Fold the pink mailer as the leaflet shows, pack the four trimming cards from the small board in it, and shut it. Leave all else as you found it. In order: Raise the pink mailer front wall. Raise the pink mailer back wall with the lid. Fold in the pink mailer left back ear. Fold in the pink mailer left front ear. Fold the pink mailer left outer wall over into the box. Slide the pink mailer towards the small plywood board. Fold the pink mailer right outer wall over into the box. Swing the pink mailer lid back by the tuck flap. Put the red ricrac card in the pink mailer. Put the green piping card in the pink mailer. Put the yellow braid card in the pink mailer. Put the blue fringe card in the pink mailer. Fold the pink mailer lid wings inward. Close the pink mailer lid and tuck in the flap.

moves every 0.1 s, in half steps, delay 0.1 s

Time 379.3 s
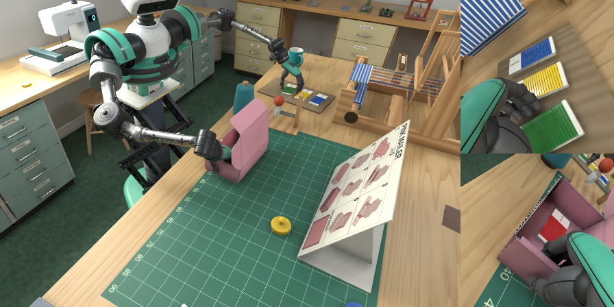C540 R493677440500600501544500590003t516550623i522568625m504567625r488565621l472588610e411636451 L579679595499600494409501542060t515491624i521416625m504416625r488416622l473414609e496618666

Lt500495500i500505500m500505500r500505500l500505500
Lt500496500i500505500m500505500r500505500l500505500
Lt500496500i500505500m500505500r500505500l500505500
L500502500t500501500i501500500m500505500r500505500l500505500
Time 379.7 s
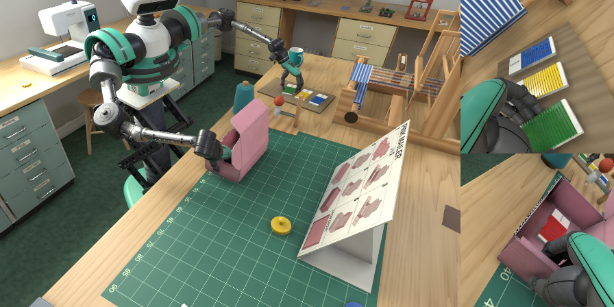C540 R493677440500600501544500590003t516550623i522568625m504567625r488565621l472588610e411636451 L579679595499600494409501542049t515485624i521422625m504421625r488422622l473421609e496618665

Li500499500m500501500r500499500l500505500
Lt500494500i500503500r500501500l500503500
L498502500t500487499i500506499m500501500
Lt501483498i500508499m500502500
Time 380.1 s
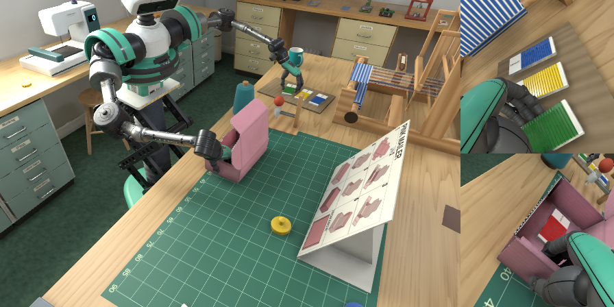C540 R493677440500600501544500590003t516550623i522568625m504567625r488565621l472588610e411636451 L579679595499600494409501542048t515487625i521423626m504424625r488424622l473427609e496618665

Ri497474490m501493498 Lr500502499
Lt501484497i500509498m500505499r500503499l500501500
hold
Ri501475491 Lr500502500
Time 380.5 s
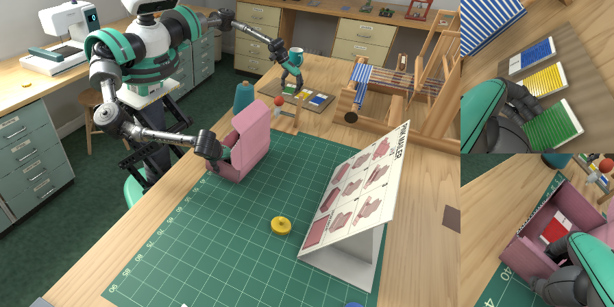C540 R492677440500600501544500590003t515550622i518568625m505567625r488564621l472588610e411636451 L579679595499600494409501542046t515484624i521424625m504423625r487424621l473427609e496618665

Lt500485498i499509499
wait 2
L500496500
L500490500
L500478500
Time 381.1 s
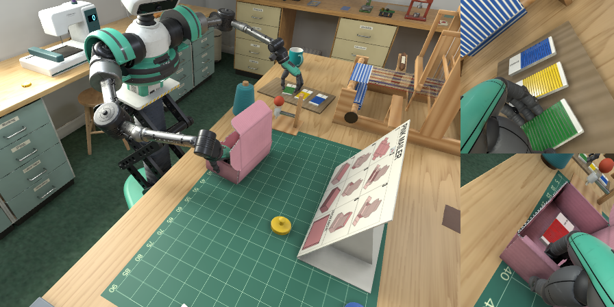C540 R492677440500600501544500590003t515550622i518569625m505567625r488564621l472588610e411636451 L579679595499600494409501542045t515484624i521424625m504424625r487424622l473427609e496618665

L498464500
L498440498
L497418492
L490410477498502496500
